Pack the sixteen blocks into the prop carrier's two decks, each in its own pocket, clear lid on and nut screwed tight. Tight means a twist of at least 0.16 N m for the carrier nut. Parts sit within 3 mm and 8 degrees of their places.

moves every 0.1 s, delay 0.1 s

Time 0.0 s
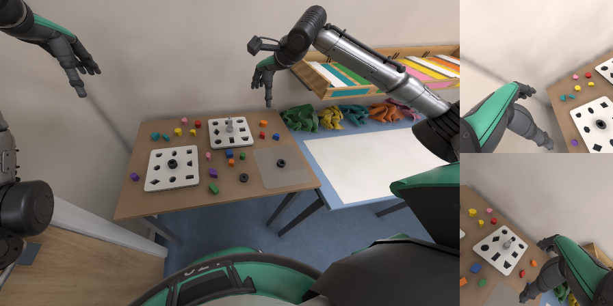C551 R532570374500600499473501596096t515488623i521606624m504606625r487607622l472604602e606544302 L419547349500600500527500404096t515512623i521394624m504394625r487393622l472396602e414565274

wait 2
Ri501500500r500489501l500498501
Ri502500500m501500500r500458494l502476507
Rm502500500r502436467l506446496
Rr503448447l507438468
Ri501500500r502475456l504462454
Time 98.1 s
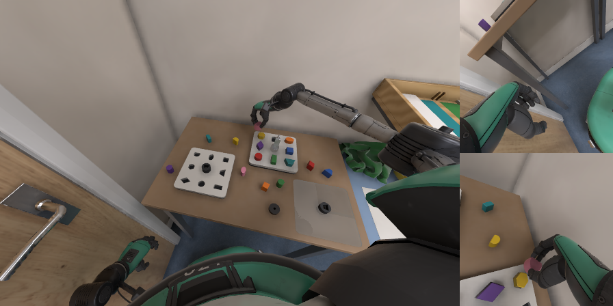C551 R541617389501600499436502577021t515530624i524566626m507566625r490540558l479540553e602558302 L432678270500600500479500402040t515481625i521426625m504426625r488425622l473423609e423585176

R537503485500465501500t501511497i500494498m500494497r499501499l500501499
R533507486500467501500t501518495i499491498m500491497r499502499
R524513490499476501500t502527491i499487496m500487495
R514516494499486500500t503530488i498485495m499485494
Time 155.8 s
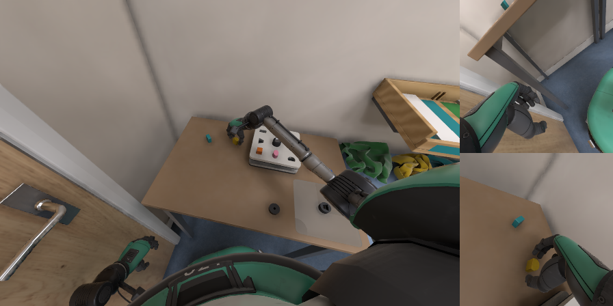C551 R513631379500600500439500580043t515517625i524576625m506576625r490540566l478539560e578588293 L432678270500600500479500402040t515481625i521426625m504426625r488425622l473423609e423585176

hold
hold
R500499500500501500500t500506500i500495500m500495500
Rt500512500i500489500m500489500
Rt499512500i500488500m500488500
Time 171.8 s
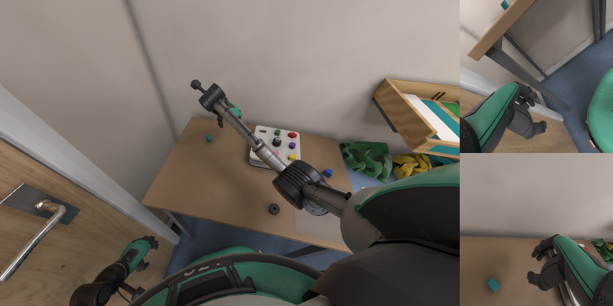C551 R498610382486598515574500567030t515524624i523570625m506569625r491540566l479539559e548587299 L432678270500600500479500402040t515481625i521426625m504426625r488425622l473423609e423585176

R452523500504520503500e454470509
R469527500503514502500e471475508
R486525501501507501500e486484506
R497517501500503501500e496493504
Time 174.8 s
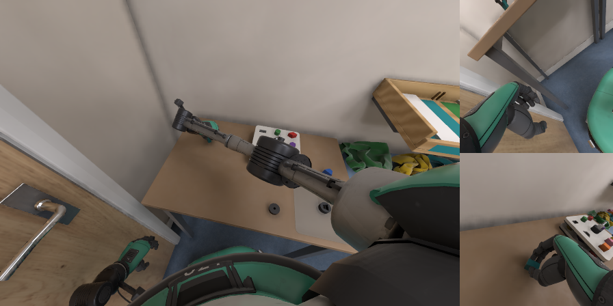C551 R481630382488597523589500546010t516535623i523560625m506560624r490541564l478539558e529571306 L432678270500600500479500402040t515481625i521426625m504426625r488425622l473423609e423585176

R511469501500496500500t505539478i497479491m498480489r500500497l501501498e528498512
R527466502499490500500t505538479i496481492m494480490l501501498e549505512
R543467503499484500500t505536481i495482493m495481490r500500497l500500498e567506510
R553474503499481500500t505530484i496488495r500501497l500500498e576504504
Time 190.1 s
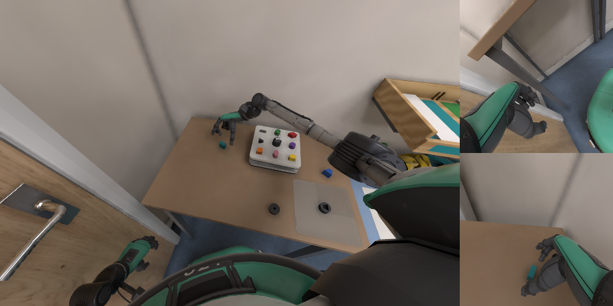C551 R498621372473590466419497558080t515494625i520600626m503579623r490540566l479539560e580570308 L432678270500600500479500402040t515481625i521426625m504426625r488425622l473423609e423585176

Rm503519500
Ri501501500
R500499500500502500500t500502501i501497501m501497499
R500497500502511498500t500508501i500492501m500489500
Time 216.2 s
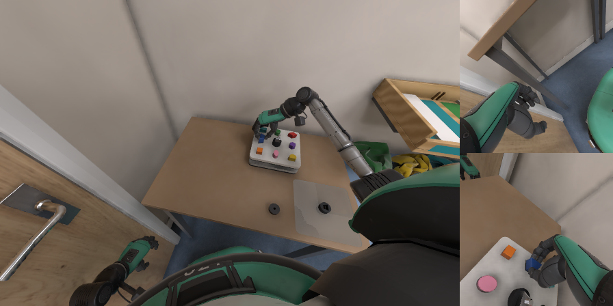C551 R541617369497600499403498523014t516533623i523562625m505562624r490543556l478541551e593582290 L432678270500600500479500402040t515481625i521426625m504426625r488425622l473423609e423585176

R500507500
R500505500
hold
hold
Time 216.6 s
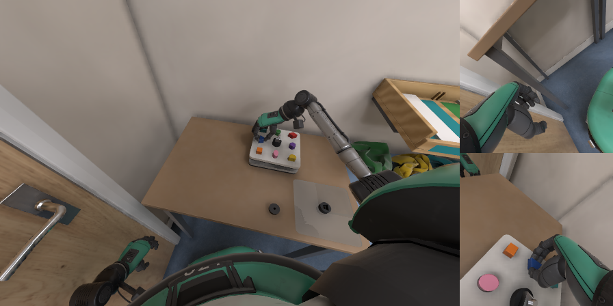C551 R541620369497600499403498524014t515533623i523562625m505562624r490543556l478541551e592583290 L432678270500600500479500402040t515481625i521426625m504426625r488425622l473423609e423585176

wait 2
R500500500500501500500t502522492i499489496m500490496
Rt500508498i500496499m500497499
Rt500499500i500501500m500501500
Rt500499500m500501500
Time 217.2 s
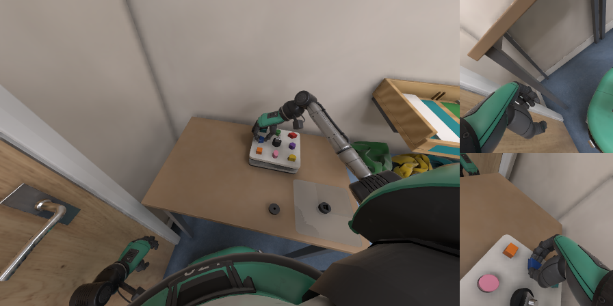C551 R541620369497600499403498524015t515532624i523563625m505562625r490543556l478541551e592583289 L432678270500600500479500402040t515481625i521426625m504426625r488425622l473423609e423585176

Rt500499500i500502500m500502500
R500497499t500498500i500502500m500502500
R500482499500499500500t500494500i500506500m500506500r500499501l500499501
R503466496500498500500t500488500i500511500m500511500r500500503l500499504
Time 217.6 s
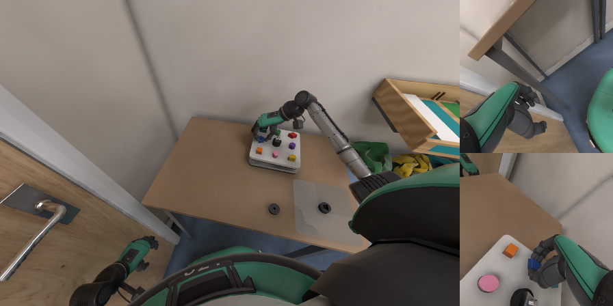C551 R541619369497600499403498524020t515530624i523565625m505565625r490543556l478541551e592583289 L432678270500600500479500402040t515481625i521426625m504426625r488425622l473423609e423585176

R512459485500495500500t500490500i500508500m501509500r500499504l500499503
R521462472499491500500i500505500r501497505l501499506
R529473461499487500500r500498505l501499504
R534485455499484500500r500499504l501499504
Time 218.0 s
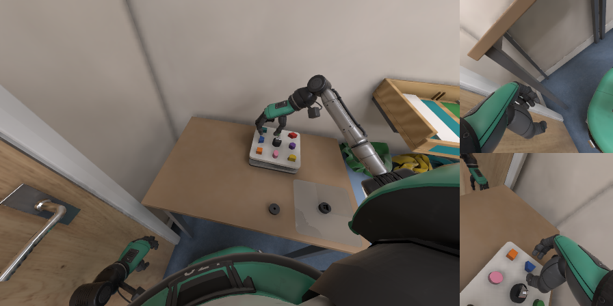C551 R546604363498600499401498517040t515519624i523574625m506575625r490542560l478540555e599579288 L432678270500600500479500402040t515481625i521426625m504426625r488425622l473423609e423585175

R535496452499483499500r500501503
R535502451499483499500r500500502e522498464
R535507451499483500500r500500502e517500461
R535511452499484500500e520492459
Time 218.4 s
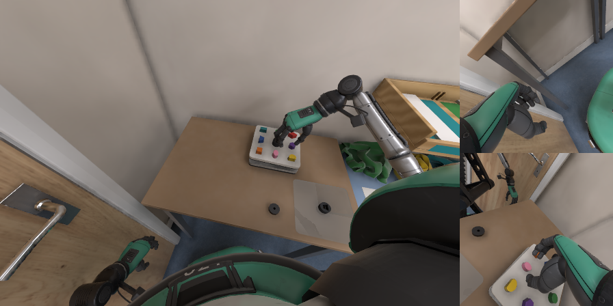C551 R560600343499600499400499493041t515518624i523575625m506575625r490541565l479539559e610577274 L432678270500600500479500402040t515481625i521426625m504426625r488425622l473423609e423585176

R535515452499484499500e523483458
R535518452499484499500e520480459
R534520454499484499500e516480460
R533523455499484499500e510484462
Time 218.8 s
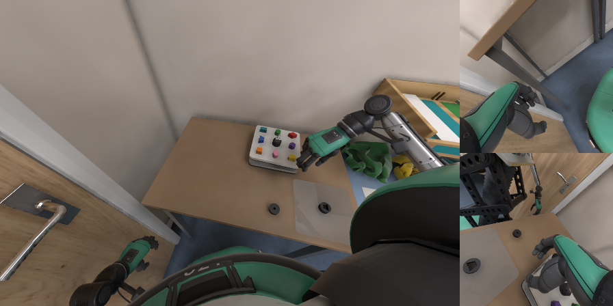C551 R575606322499600499404499470041t515518624i523575625m506575625r490541566l479539559e618572255 L432678270500600500479500402040t515481625i521426625m504426625r488425622l473423609e423585176

R531527457499485500500e503492463
R529530460499487500500e498497467
R521531472499490499500
R512528484499494499500
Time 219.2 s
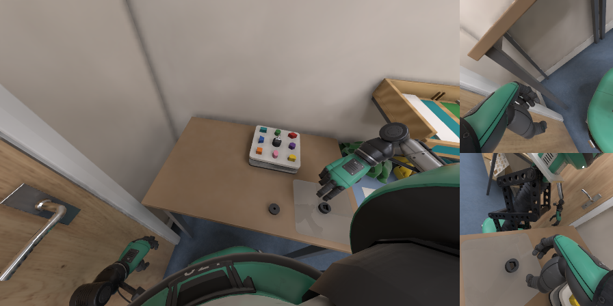C551 R588617304499600499413499451041t515518624i523575625m506575625r490541566l479539559e620568239 L432678270500600500479500402040t515481625i521426625m504426625r488425622l473423609e423585176

R506517493
R502506497
R500501499
hold
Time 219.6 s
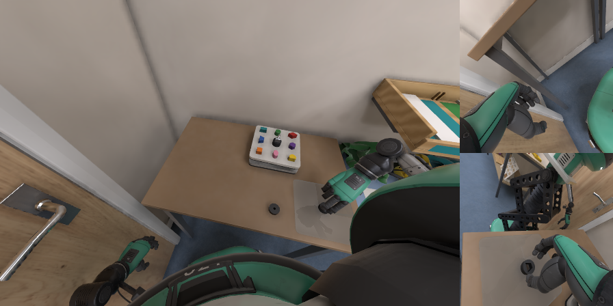C551 R592625299499600498416499446041t515518624i523575625m506575625r490541566l479539559e619568236 L432678270500600500479500402040t515481625i521426625m504426625r488425622l473423609e423585176

hold
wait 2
R499501500t500495500i500505500m500505500
R498502500
R498505499
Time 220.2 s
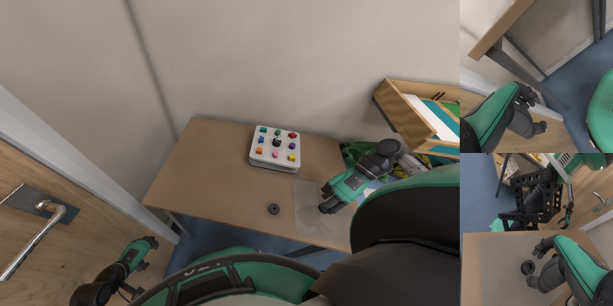C551 R591625299500600498416499446043t515518624i523576625m506576625r490541566l479539559e619568236 L432678270500600500479500402040t515481625i521426625m504426625r488425622l473423609e423585176

R499508499
R499512500
R499514500
R500512500
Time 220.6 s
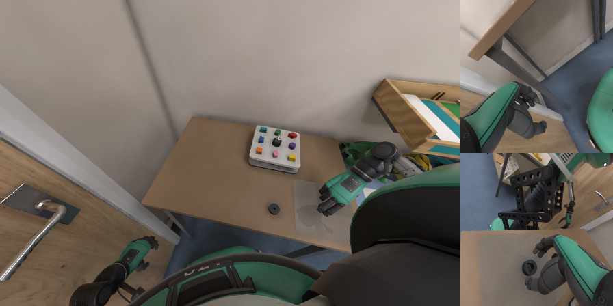C551 R591629299500600498416499447051t515514624i523580625m506580625r490541566l479539559e619569236 L432678270500600500479500402040t515481625i521426625m504426625r488425622l473423609e423585176

R500508500
R500504500
hold
R500500500
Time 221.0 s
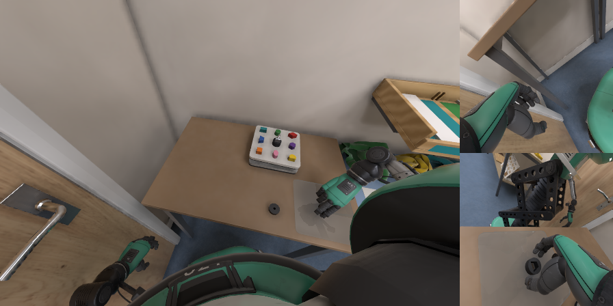C551 R591633299500600498416499446051t515514624i523580625m506580625r490541566l479539559e619570237 L432678270500600500479500402040t515481625i521426625m504426625r488425622l473423609e423585176

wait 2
Rt500506500i500495500m500495500
R500500500500501500500t500512500i500489500m500489500
Rt500512500i500488500m500489500
R500500500500500500500t500503500i500496500m500496500
R500500500500499500500t501509498i500496499m500496499r500500499l500500499
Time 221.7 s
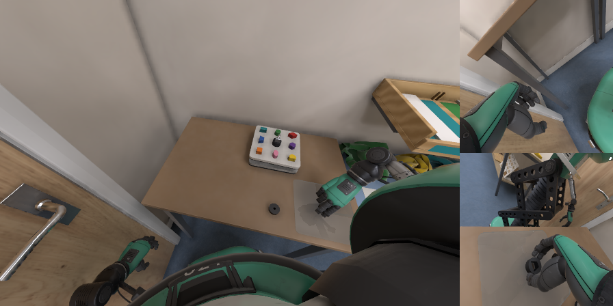C551 R591633299500600498415499447033t515523624i523570625m506571625r490541566l479539559e618570237 L432678270500600500479500402040t515481625i521426625m504426625r488425622l473423609e423585176

Rt503526492i499490497m500489496r500500497l500500498
Rt505540483i498481494m499481492l501500497
Rt504539482i498481493m499480491r500500497
Rt504540482i497479493m499477490r500500497l501501497
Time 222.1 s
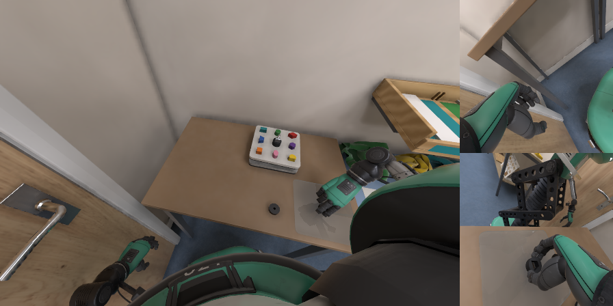C551 R591633299500600498416499446027t516527623i524568625m506570625r490541564l479539557e618570237 L432678270500600500479500402040t515481625i521426625m504426625r488425622l473423609e423585176

Ri497479493
R500498500r500500497l500500498
R499496500t504538483i498480494m501478491r500500497l500500498
R499486500t503534486i498483495m501481493l500500498
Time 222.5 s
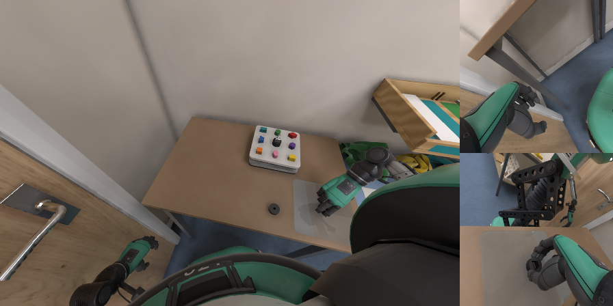C551 R591633299500600498416499446026t515527624i523567625m505570625r490540561l479540554e619570237 L432678270500600500479500402040t515481625i521426625m504426625r488425622l473423609e423585176

R497476500500501500500t502531488i498485495m500483493r500501497l500501498
R490468501500504500500t502526491i498488496m499485495
R482465502500506500500t501522493i498490497m500487496l500501499
R475467503500508500500t501520494i498491498r499501499l500501499
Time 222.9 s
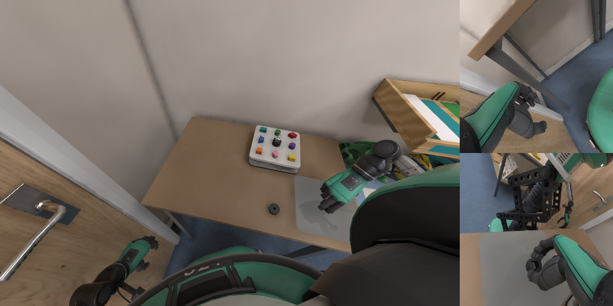C551 R589624299500600499414499449026t515527624i524567625m506570625r490541557l478540552e619569236 L432678270500600500479500402040t515481625i521426625m504426625r488425622l473423609e423585176

R469471505500511500500t501519495m500488496
R466475506500513500500r500501499
R464479506500513501500t502525492i499489497m499486495r500501499e500502505
R463482506500513501500t502527490i499488496
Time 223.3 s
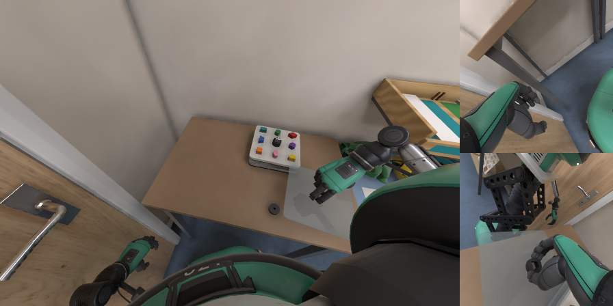C551 R576611302500600499407500462027t515525624i523567625m506570625r490542556l478541551e618571236 L432678270500600500479500402040t515481625i521426625m504426625r488425622l473423609e423585176

R463483507500514501500t503530490i499486496m500483494
R462484510500516501500t503531489i498485495m500482493r500501500
R463486512500517501500t503532488m500481493
R465488514500517501500t503531489i497486496m499482493
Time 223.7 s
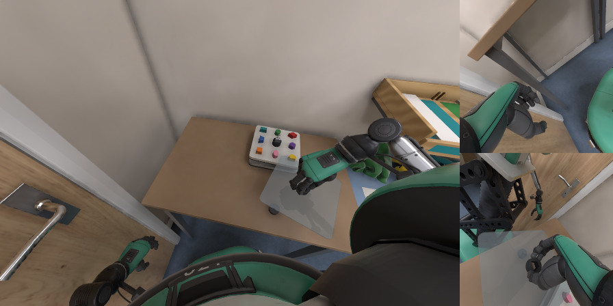C551 R560604305500600498401500483026t515526624i524566625m506569625r490543556l478541551e618571241 L432678270500600500479500402040t515481625i521426625m504426625r488425622l473423609e423585176

R468489517500518500500t502528490i498488496m500484494
R472490520501519500500t502526492i498489497m500485495
R477491522501519501500t502523493i499490497m500487495
R483492525501519501500t502521494i498491498m499488496
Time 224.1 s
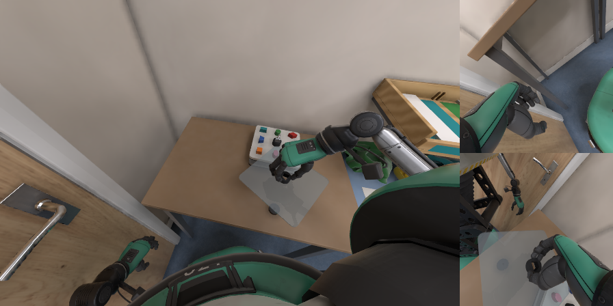C551 R546599312500600498400501510027t515526624i524566625m506569626r490543556l478541551e619571250 L432678270500600500479500402040t515481625i521426625m504426625r488425622l473423609e423585176

R488494528501519500500t501519495i499492498m500489496
R494495531501518500500t501518495i499493498
R499496534501518500500t501519495i499492498m500488496
R504497537501519500500t502520495
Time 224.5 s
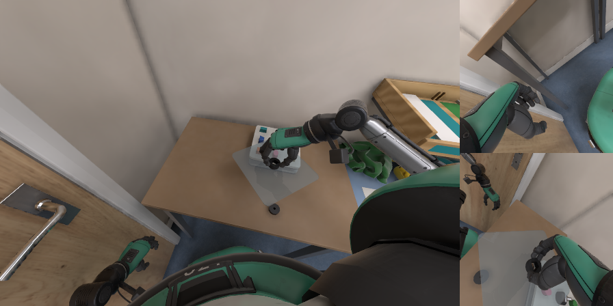C551 R541597324500600498407501536027t515525624i524566625m506569626r490543556l478541551e620568260 L432678270500600500479500402040t515481625i521426625m504426625r488425622l473423609e423585176

R509498538501519500500t502522493i498491497m499487495
R513500538501518500500t502523493
R515501538501517500500t501522493
R517501538501516500500t502524493i498490497m500486495
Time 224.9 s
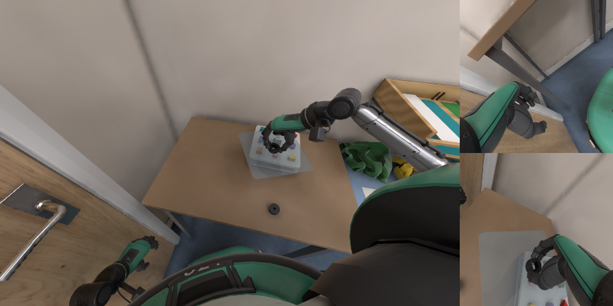C551 R544596339499600498420501560027t515525624i524566625m506569626r490543556l478541551e620565267 L432678270500600500479500402040t515481625i521426625m504426625r488425622l473423609e423585176

R518501538501515500500t502526491i498489497m500485494
R519503536500514499500t502527491i498488497m500484494
R518504533500513499500
R516505527501511500500
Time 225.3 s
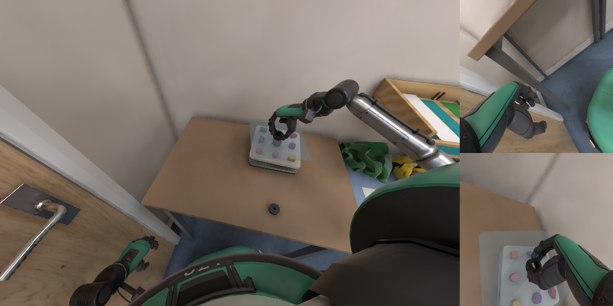C551 R551598355499600498436501577027t515526624i523566625m506569626r490543556l478541551e619564273 L432678270500600500479500402040t515481625i521426625m504426625r488425622l473423609e423585176

R513507521501509500500t502526492i499489497m500485495
R508509513501506499500t502524493i499490497m500486495
R504510506501503499500t501522493i499491497m500487495
R502507502t501520495i499492498m500488496
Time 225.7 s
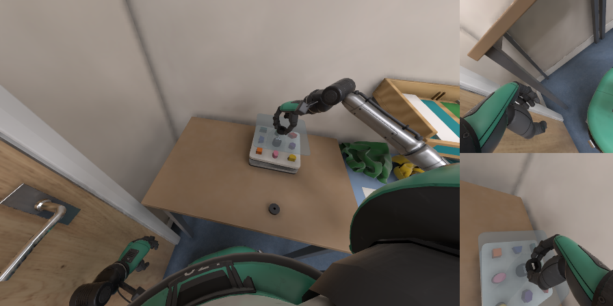C551 R556601364499600498447501585027t515526624i524566625m506569626r490543556l478541551e617565276 L432678270500600500479500402040t515481625i521426625m504426625r488425622l473423609e423585175

Rt501518495i499493498m500489496
R500499500
Rt501517495i498494498
hold
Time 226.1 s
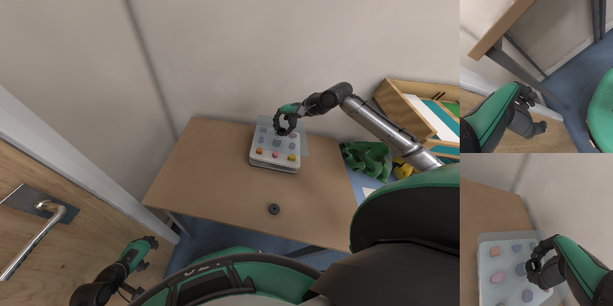C551 R557603365500600499448501585027t515525624i524566625m507569626r490543556l478541551e616566276 L432678270500600500479500402040t515481625i521426625m504426625r488425622l473423609e423585176

Rt501518495i498493498m499489496
R500499500t502523493i499491498m499487495
Rt502527491i499489497m499485494
Rt502528491i498488497m500484494
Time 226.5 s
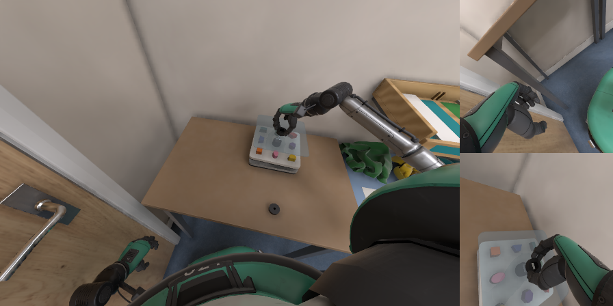C551 R557603365500600499447501585027t515525624i523566625m506569626r490543556l478541551e616566276 L432678270500600500479500402040t515481625i521426625m504426625r488425622l473423609e423585176

Rt502527491
Rt502526492i498489497m500485494
R499501500501501499500t502524492i499490497m499486494
R498503500501501498500t502522493i499491497m499487495
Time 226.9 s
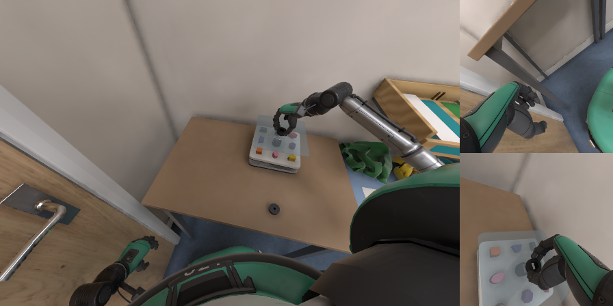C551 R557603365500600499447501585027t515525624i523566625m507569626r490543556l478541551e616566276 L432678270500600500479500402040t515481625i521426625m504426625r488425622l473423609e423585176

R498505500501500498500t501521494i499492498m500488496
R498507500501500498500t501520495
R499509500
R500509500t501519495i498492498
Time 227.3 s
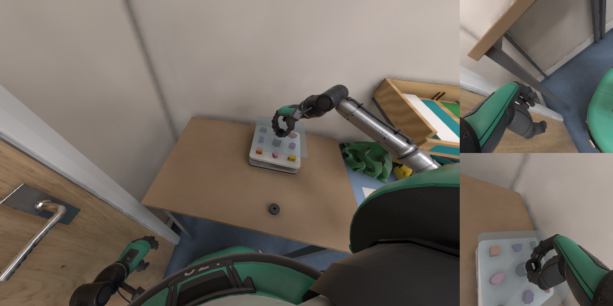C551 R556606365502600500448501586027t515525624i524566625m507569626r490543556l478541551e616567276 L432678270500600500479500402040t515481625i521426625m504426625r488425622l473423609e423585176

R500508500t501518495i498493498m499489496
R500506500t501517495i499494498m499490496
R500507500t501516496i499495498
R500508499i499494498
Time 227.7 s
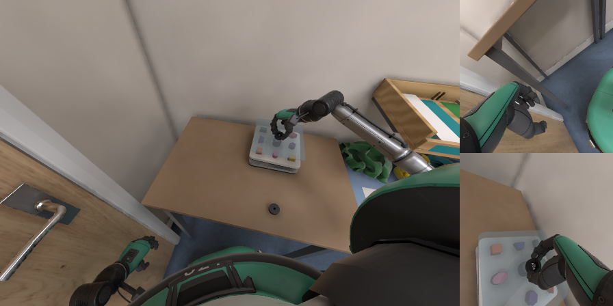C551 R556609365503600500448501586027t515525625i524566625m506569626r490543556l478541551e615568276 L432678270500600500479500402040t515481625i521426625m504426625r488425622l473423609e423585176

R500507499t501521494i499492498m500487495
R500506500t502526491i498489497m500485494
R500504500t502527491
R500502500
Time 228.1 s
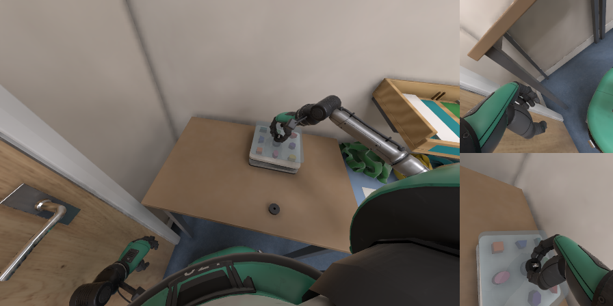C551 R556613365503600500448501586027t515525624i524566625m506569626r490543556l478541551e615569275 L432678270500600500479500402040t515481625i521426625m504426625r488425622l473423609e423585176

Rt502526492
hold
R500499499t501524492i499490497
hold
Rt501522493i499491498m500487495
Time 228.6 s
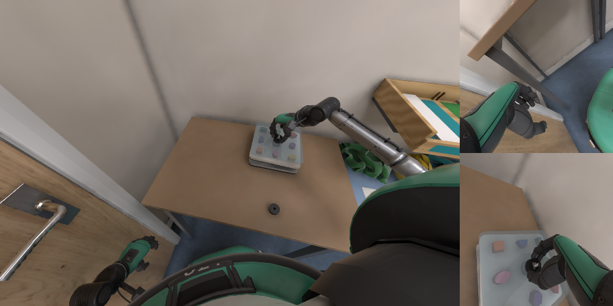C551 R556614365503600500448501586027t515526624i524566625m506569626r490543556l478541551e615570275 L432678270500600500479500402040t515481625i521426625m504426625r488425622l473423609e423585176

hold
R500500500t501516496i499494499m500490497
R500500500500501500500t500506499i500498499m500496499
Rt500499500i500501500m500501500
Rt500499500i500501500m500501500
Rt500498500i500502500m500502500
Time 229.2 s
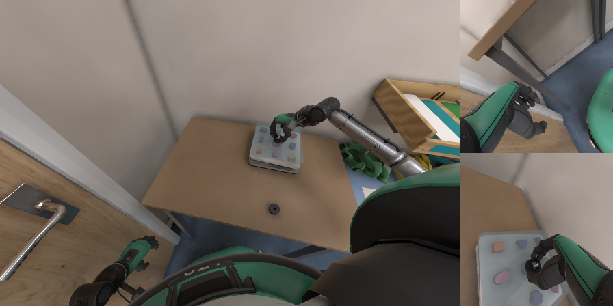C551 R556614365503600500449501586030t515524625i524567625m507571626r490543556l478541551e615570275 L432678270500600500479500402040t515481625i521426625m504426625r488425622l473423609e423585176

R500500500500499500500t500498500i500502500m500502500
Rt500494500i500506500m500505500r500499501l500499501
Rt500490500i500511500m500510500r500500503l501498503
R500498500m500507499r500499504l501498505
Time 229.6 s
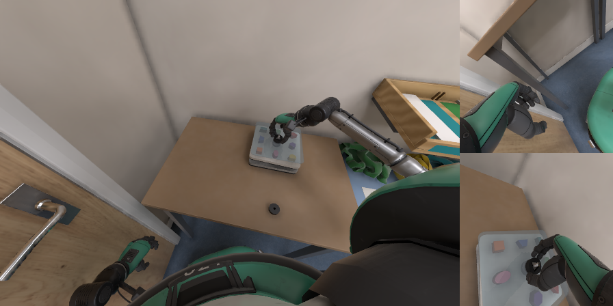C551 R556614365503600500448501586038t515520625i524572625m507575626r490543557l478541551e615570275 L432678270500600500479500402040t515481625i521426625m504426625r488425622l473423609e423585176

R500487500i499507500r500497505
R499476498500499500500r500498506
R498476486500492500500r500500503l500500502
R496483472499483500500r500501503
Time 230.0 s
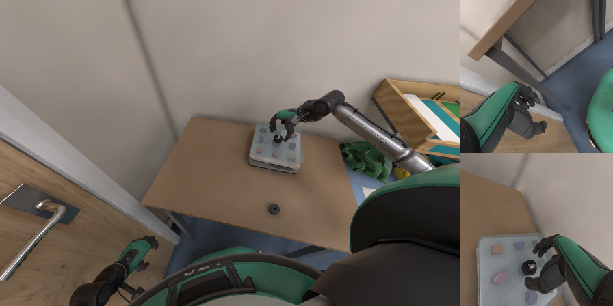C551 R556607364503600501447501585052t515513625i524580625m507580625r490540563l479539556e616568275 L432678270500600500479500402040t515481625i521426625m504426625r488425622l473423609e423585176

R494491458499475501500r500500502l500500502
R493497448499469501500e511496472
R492502444499465501500l500500502
R492505443499465501500
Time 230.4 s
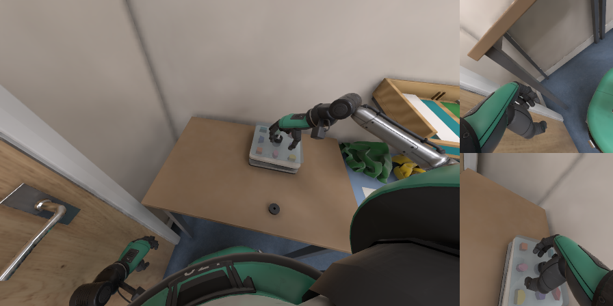C551 R553604345502600501418501558052t515513625i523580625m507580625r490541565l478539558e621562267 L432678270500600500479500402040t515481625i521426625m504426625r488425622l473423609e423585176

R492508443498465500500r500500501
R492512444498465500500
R492515445498466500500
R493519446498467500500
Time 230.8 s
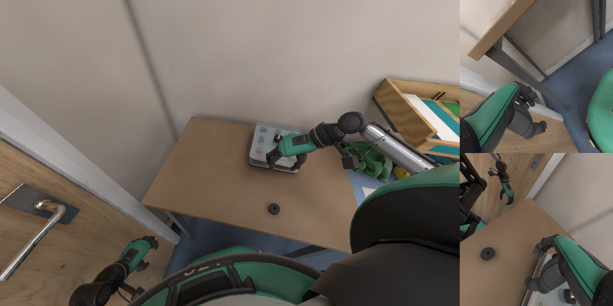C551 R550607321500600501400500510053t515513625i523580625m507580625r490541566l478539559e622566255 L432677270500600500479500402040t515481625i521426625m504426625r488425622l473423609e423585175

R494526449498469500500
R494532455498473500500
R496533470498482500500
R498529485499491500500
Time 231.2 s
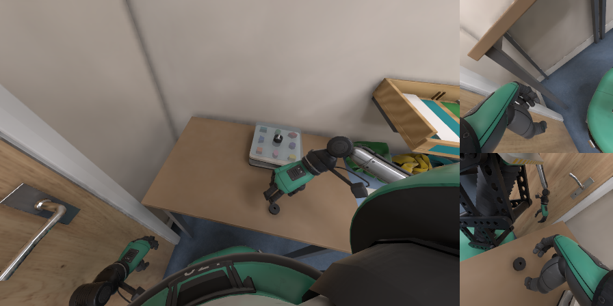C551 R547619301500600499405500468053t515513625i523580625m507580625r490541566l478539559e622566250 L432677270500600500479500402040t515481625i521426625m504426625r488425622l473423609e423585176

R500518494
R500506498500499501500
hold
hold
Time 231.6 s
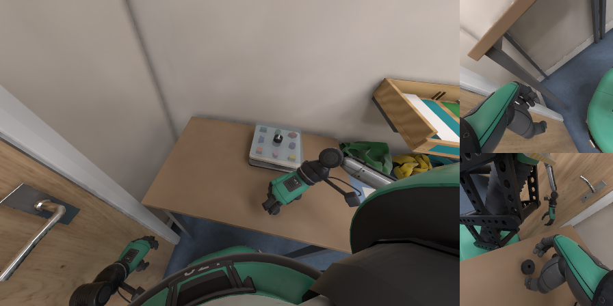C551 R547625298500600499407499463053t515513625i523580625m507580625r490541566l478539559e621567249 L432677270500600500479500402040t515481625i521426625m504426625r488425622l473423609e423585175

hold
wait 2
R498505500
R497510500
R498513501e499500506
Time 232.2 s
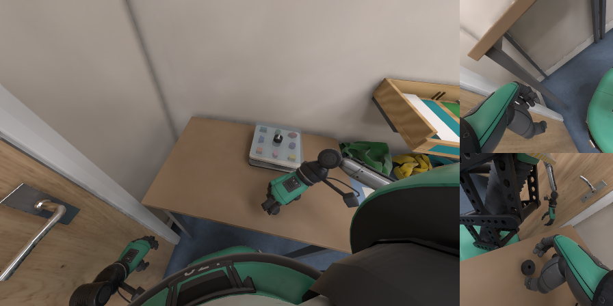C551 R546627299499600499407499463053t515513625i523580625m507580625r490541566l478539559e621567249 L432677270500600500479500402040t515481625i521426625m504426625r488425622l473423609e423585176

R499515500
R499512500500500500500
R500509500
hold
